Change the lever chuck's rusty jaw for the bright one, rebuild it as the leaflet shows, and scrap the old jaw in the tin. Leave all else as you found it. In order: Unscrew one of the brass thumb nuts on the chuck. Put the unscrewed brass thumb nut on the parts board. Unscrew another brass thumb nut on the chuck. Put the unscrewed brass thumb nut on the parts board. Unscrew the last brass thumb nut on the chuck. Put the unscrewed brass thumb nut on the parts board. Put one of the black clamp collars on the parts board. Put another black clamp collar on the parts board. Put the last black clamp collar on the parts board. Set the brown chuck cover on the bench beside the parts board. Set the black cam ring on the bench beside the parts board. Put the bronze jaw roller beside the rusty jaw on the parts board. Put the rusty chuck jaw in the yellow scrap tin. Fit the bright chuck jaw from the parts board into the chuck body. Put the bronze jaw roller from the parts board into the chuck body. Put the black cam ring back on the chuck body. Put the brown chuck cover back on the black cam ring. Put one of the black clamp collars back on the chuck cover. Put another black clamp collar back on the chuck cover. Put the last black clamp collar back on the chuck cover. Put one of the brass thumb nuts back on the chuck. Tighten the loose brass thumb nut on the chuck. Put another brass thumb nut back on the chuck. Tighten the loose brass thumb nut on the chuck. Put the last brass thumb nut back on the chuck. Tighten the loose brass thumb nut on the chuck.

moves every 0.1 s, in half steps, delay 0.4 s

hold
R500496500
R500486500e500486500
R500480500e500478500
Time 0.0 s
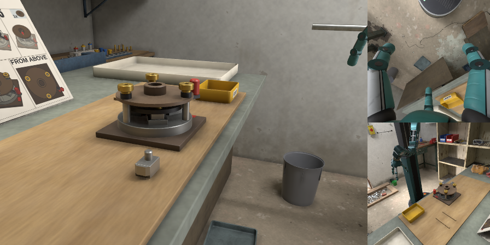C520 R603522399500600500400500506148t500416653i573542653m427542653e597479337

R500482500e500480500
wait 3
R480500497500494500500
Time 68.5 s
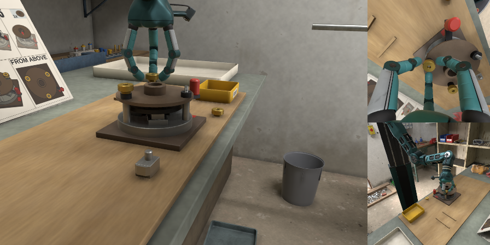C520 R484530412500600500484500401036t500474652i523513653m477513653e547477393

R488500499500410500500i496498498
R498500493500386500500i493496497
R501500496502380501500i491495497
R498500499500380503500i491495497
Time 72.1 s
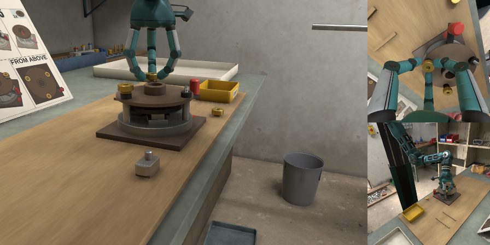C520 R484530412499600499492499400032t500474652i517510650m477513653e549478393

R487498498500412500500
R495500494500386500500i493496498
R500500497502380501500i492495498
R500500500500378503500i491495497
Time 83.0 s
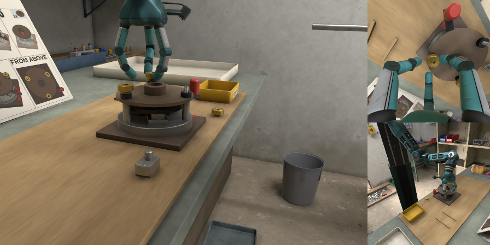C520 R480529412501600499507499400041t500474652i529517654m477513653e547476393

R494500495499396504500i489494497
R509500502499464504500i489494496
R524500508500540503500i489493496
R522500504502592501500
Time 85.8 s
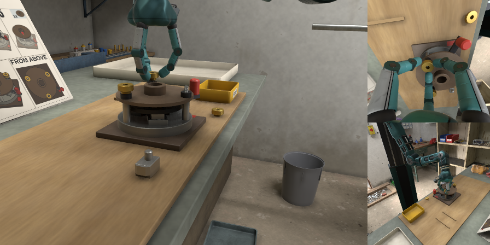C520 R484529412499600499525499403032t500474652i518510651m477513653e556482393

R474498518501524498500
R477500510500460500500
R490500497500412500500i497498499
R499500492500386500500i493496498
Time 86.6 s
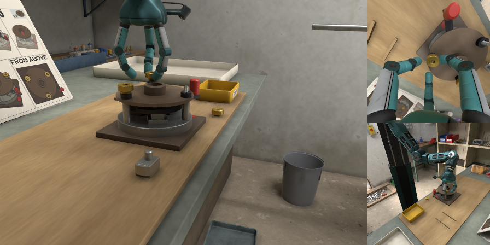C520 R480529412501600499517499402040t500474652i528516654m477513653e546476393

R494500495501396506500i490494497
R508498503501470506500i489494497
R524498511500550503500i489493496
R522500507500598500500i490494496
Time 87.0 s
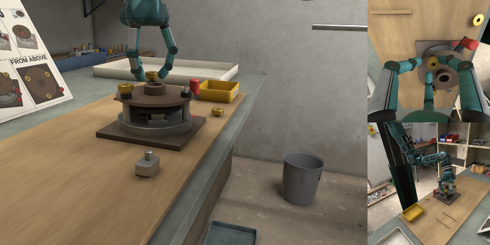C520 R481529411502600499578498438039t500474652i527515653m477513653e558483395

R508498499502610501500
R497498498502612501500i503502501
R497498498503610500500i506503503
R497498500501610498500i506504503
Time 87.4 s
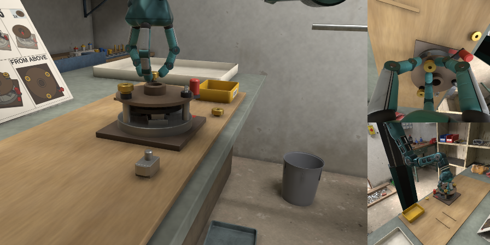C520 R484530412501600499568499427031t500474652i517510650m477513653e561484394

R499498502501604498500
R500498503501578498500i502501500
R502498501501546498500
R503500500500520500500
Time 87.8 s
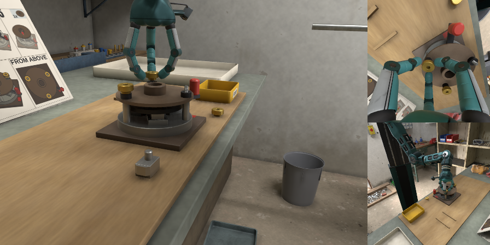C520 R484529412500600499497499400035t500474652i521512652m477513653e549478393

hold
hold
hold
R484500511
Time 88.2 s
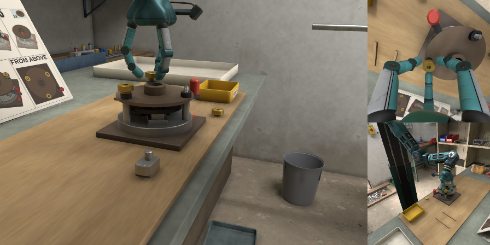C520 R484529412500600500459500409036t500474652i523513652m477513653e543474393

R471498518500492500500
R474498511500456500500
R487498498500412500500i497498499
R498500493500388500500i493496498
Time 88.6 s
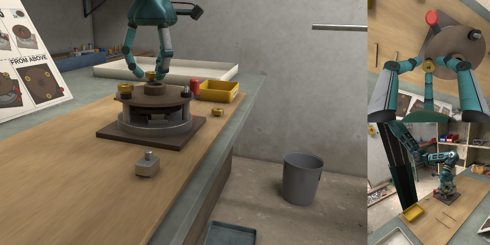C520 R484529413500600500459500409036t500474652i523513652m477513653e542473394

R501500496502382501500i492495498
R501500498500382503500i491495498
R498500499500380503500i490494497
R495500496500380503500i490494497
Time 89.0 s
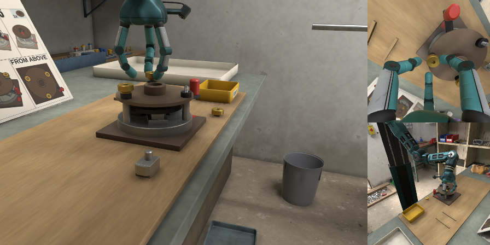C520 R480529412501600499508499400040t500474652i529517654m477513653e547477393

R495500494499396504500i489494497
R510498500499470504500i489494497
R525500507500552503500i489494496
R522500504500600500500
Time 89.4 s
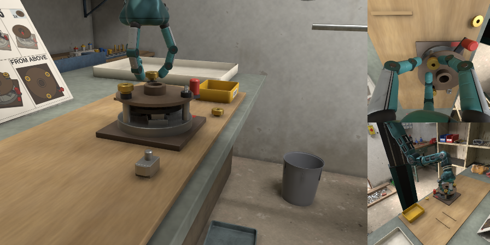C520 R481529411502600500578498438039t500474652i526515653m477513653e558483395

R507500498500610500500
R497498498502612501500i503502501
R498498499503612500500i506503502
R497498500501612498500i506503503
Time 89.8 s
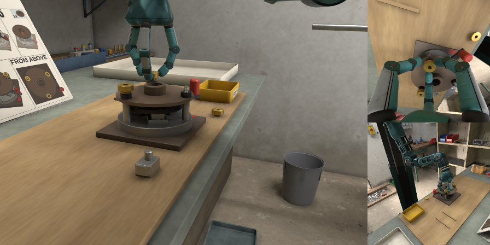C520 R484529412501600499568499427031t500474652i517510650m477513653e561484394

R497498500501606498500i504502502
R499498502501578498500
R503498502501546498500
R504500501500520500500
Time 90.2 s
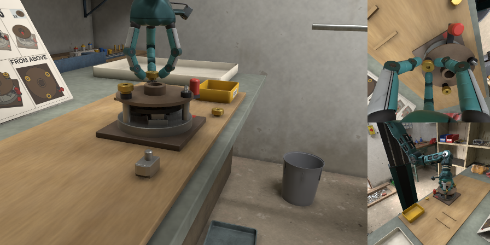C520 R484529412500600499497499400035t500474652i521512652m477513653e549478393

R503500500
hold
hold
Rt500503500i497498500m503498500
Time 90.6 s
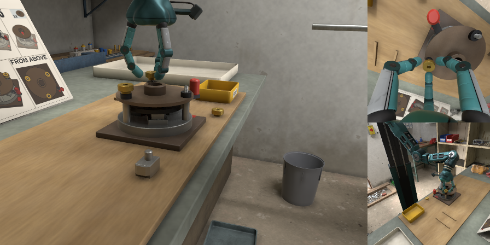C520 R484529412500600500459500409036t500474652i522513653m477513653e543474393

R499500502500498500500t500505500i495497500m505497500
R499498502500496500500t500505500
R500498500500490500500t500505500i495497500m505497500
R500500500500462500500t500505500i497498499m505497499
R500502500500430500500t500501500i498499499m502499499
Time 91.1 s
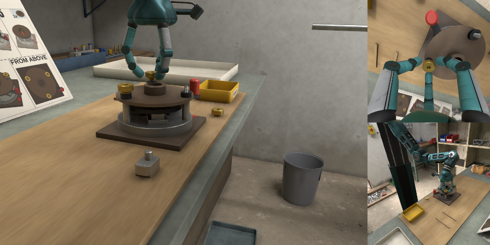C520 R484529412500600500459500409033t500475652i521512653m478512653e543474393

R500502500500402500500t500504498i493496497m506496497
R503502500500386500500t500508496i487493494m511494494
R503502500500378500500t500511495i484491492m514492493
R503502500500374500500
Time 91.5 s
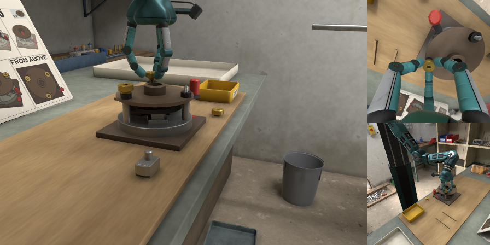C520 R484529412500600500476500403024t500480653i518511653m482510653e547477393

R503502500499376502500
R502502501499384502500
R500502500500424503500
hold
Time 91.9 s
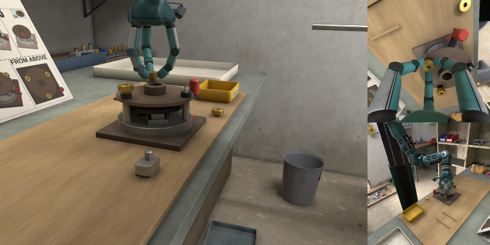C520 R484529412501600500553499415022t500481652i517510653m484509652e559483394

hold
hold
R499502502498500499500
Rt500508497i489493495m509495496
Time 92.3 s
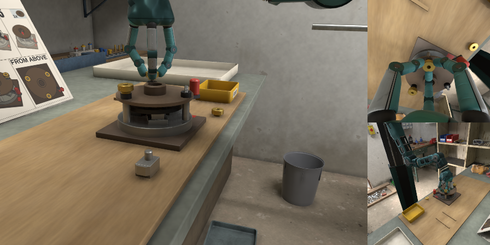C520 R484529412500600501594500466022t500481652i517510653m484509652e564485396

R499502502500502500500t500503499i496498499m503498499
R500502500500510500500t500499500i501500500m499500500
R500502500500538500500t500499500
R502502501498572499500t500498500i501501500m499501500
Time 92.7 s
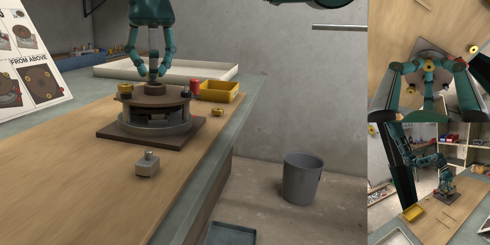C520 R484529412500600500594500466022t500481652i517510653m484509652e564485396

R500502500498600499500t500498500i502501500m498501500
R498500499500616500500
R498500499503622500500
R498498499501624498500i501501500m499501500
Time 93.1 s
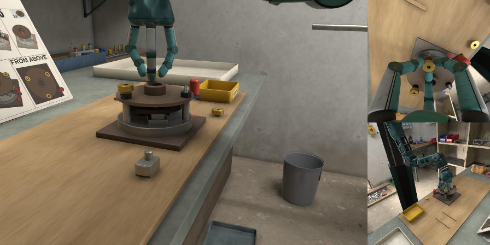C520 R484529412500600500582499443026t500478653i518511653m482510653e563485395

R498500499501624498500
R499500502501616498500
R499500502501576498500
hold
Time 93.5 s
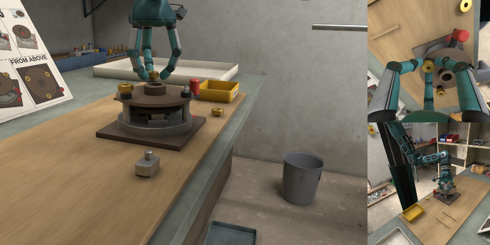C520 R484530412500600499513499401029t500477653i520512653m480511653e552480393

R501498498500506500500
R503498500t500499500
hold
Rt500503500i496498500m503498500
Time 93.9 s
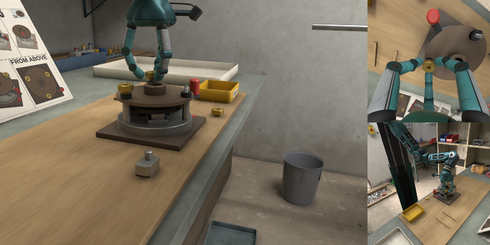C520 R484530412500600500459500409030t500477653i521512653m480512653e543474393

R498502499498498499500t500505500i494497500m505497500
Rt500505500
R500500500500496500500i494497499m500500499
R503500500500490500500t500504498i494496497m506497497
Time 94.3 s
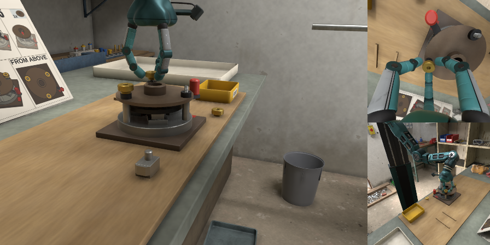C520 R484529412500600500458500409030t500477653i520512653m480512653e543474393

R501500498500462500500t500508496i489494494m511494494
R500500500500430500500m512493495
R500496500500400500500t500509496i490494494
R500494500499384502500t500508497i490495495
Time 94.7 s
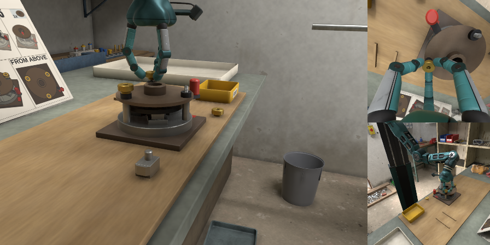C520 R484529412500600500461500408024t500480653i517510654m481511653e543474393

R500494500499378502500t500509496i489494494m512493494
R500494500500376503500t500510495i488493493m513492493
R501494498500376503500t500511495i486492493m514491493
R500494500500384503500
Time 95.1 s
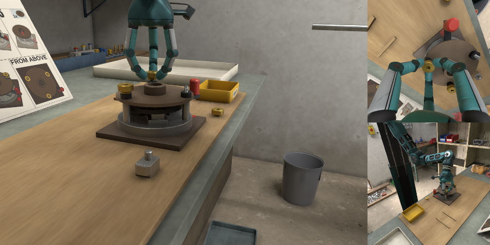C520 R484529412501600499523499403022t500480652i516509653m483510653e553480393

R500494500500424503500
hold
hold
Rt500508497i491495495m510493495
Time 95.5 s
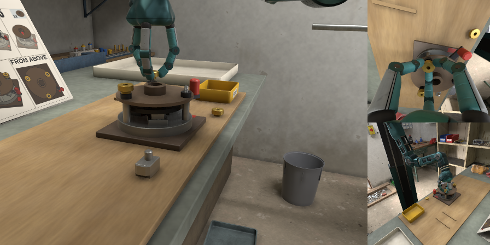C520 R484529412501600500589499454022t500480652i516509653m483510653e563485395

Rm510493495
Rm510493495
R503502500m510493495
hold
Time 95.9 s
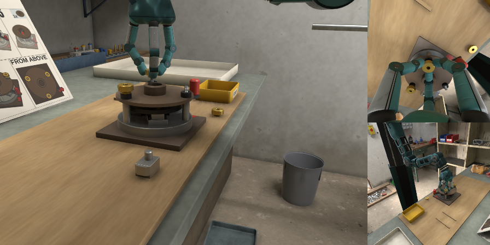C520 R484528412500600500594500466022t500480652i516509653m483510653e564485396

hold
hold
R502490501
R502478504
R503472512500506500500m510493495
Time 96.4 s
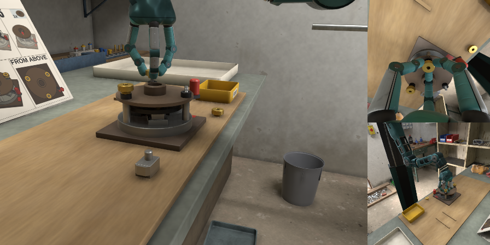C520 R484529412500600500594500466022t500480652i516509652m483510653e565486396

R506472525498516499500m510493495
R512478547498528499500i490494495m511492494
R516488562500534500500t500510496i489493495m512491494
R518504566500536500500t500511495i487493494m513491493
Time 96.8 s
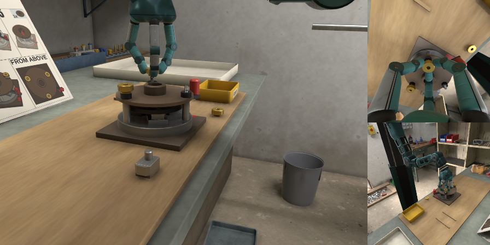C520 R484526412500600500594500466022t500480652i516509652m482510653e564485396

R517520563501538498500i487492493m514490492
R514538551501538498500m514490492
R511554536501538498500m514490492
R509564522502538501500m514490492
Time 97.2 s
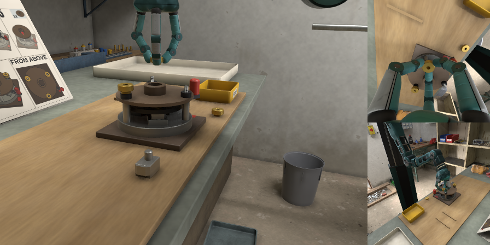C520 R487523424500600499584500445022t500481652i516509653m483510653e563485399

R506568515502540501500m514490492
R504568508502538501500m514490492
R501566506500536500500m514490492
R500558503500530500500m514490492
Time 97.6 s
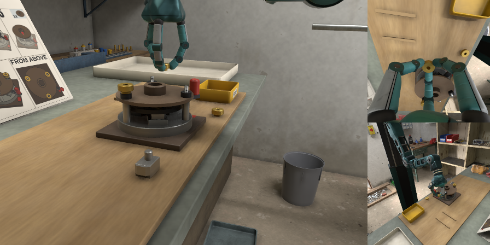C520 R490531432501600499568499427022t500481652i516509652m483510653e564485400

R499548502503524500500m514490492
R500536500503514500500m514490492
R501526498500506500500m513490492
Rt500508497i491495496m509492495
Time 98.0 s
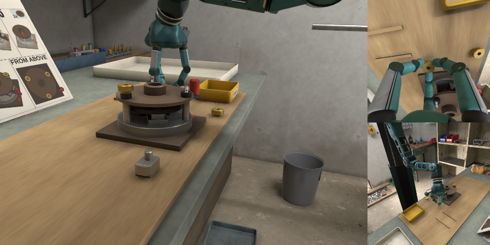C520 R490545434500600499547499412022t500481652i516509652m483510652e562484401

R500502500m509492495
Rm510492495
Rm510492495
Rm510492495
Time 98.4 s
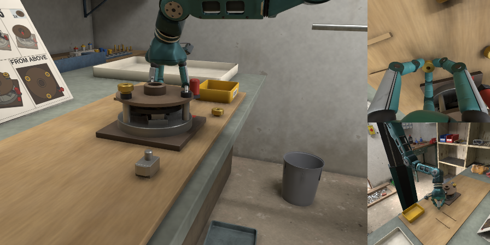C520 R490552434501600500539500408022t500481652i516509652m483510652e560483401

Rm510492495
Rm510492495
R497500500m510492495
Rm510492495
Rm510492495
Rm510492495
Ri491495496m510492495
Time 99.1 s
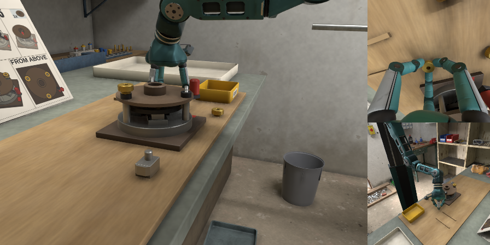C520 R490552434500600500539500408022t500480652i516509653m482510652e560483401

Rt500504498i496498498m505496498
Rt500501500i499500500m501500500
Rt500499500i501500500m499500500
Rt500498500i501501500m499501500
Rt500498500i502501500m498501500
Rt500497500i502501500m498501500
Rt500495500i506503500m495503500
Rm496502500
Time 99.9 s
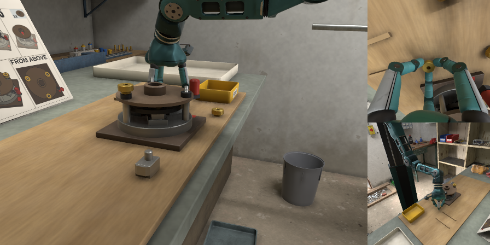C520 R490552434500600500539500408027t500478653i518510653m480511653e559483401

hold
hold
hold
hold
hold
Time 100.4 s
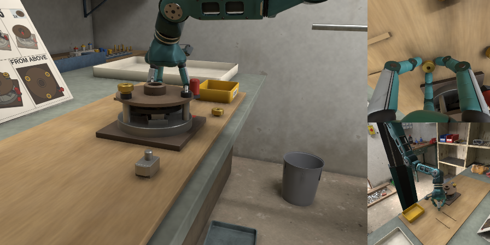C520 R490552434500600500539500408037t500473653i523514653m476514653e559483401

hold
R501494498
R503486500
R503476500
R502468501
R500462500500502500500
R500456500500506500500
R498446496500514500500
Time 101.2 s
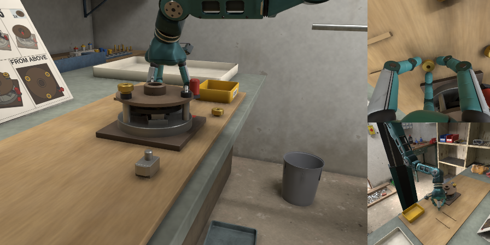C520 R490550434500600500539500408038t500473653i524514653m476514653e560483400

R496432489500522500500
R489424474500528500500
R485426456500530497500
R478438436500530497500
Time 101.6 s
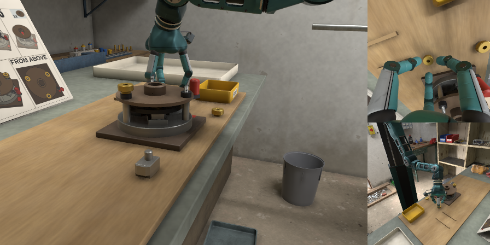C520 R490542434500600500536500407038t500473653i524514653m476514653e560483400

R473454419498532499500
R469470409500534500500
R469484401501534498500
R469494401500532497500
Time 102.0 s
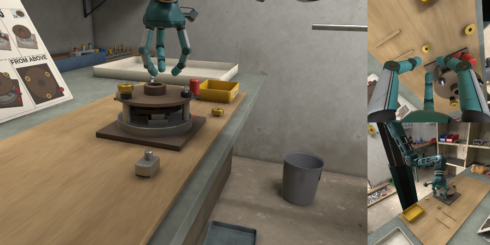C520 R488527427500600500517500401038t500473653i524514653m476514653e554481398

R470500407498532499500
R472504418498530499500
R476506429500526500500
R479506442499520502500
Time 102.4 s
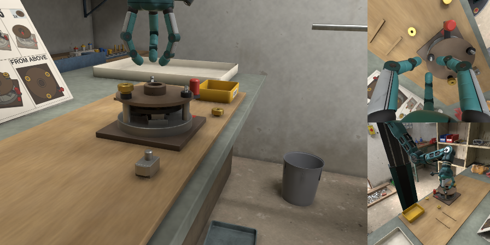C520 R482522406500600501491501400038t500473653i524514653m476514653e545475390

R483508452497514500500
R488510466498508499500
R493510480500504500500
R497510490
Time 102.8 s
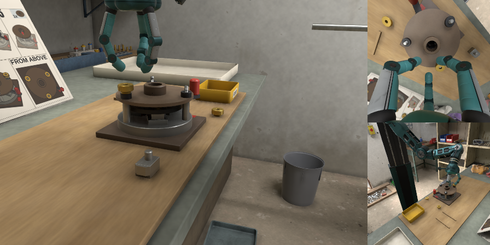C520 R477523392500600501474501403038t500473653i524514653m476514653e537468383

R500506497
R500502500
hold
hold
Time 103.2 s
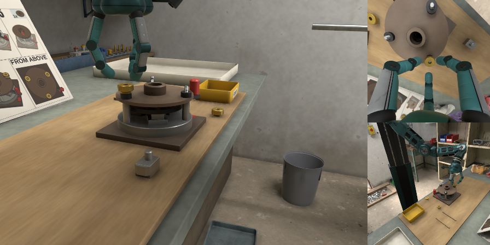C520 R475525386500600500468501405038t500473653i524514653m476514653e534465380

hold
R499506502500488500500
R499512502500478500500
R499518502500478500500
R497520500500486500500
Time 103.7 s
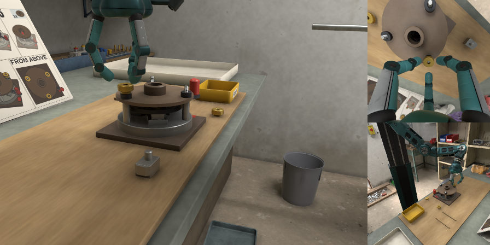C520 R475525385500600500469500405038t500473653i524514653m476514653e534465380

R499520502500492500500
R500516500
hold
hold
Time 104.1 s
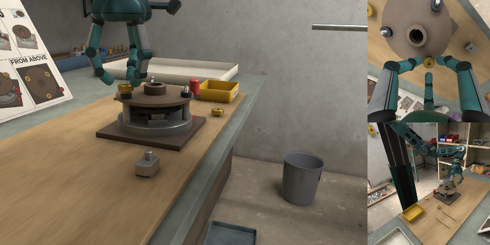C520 R474528386500600500480500402038t500473653i524514653m476514653e535467380

hold
hold
hold
Rt500506500i494497500m505497500
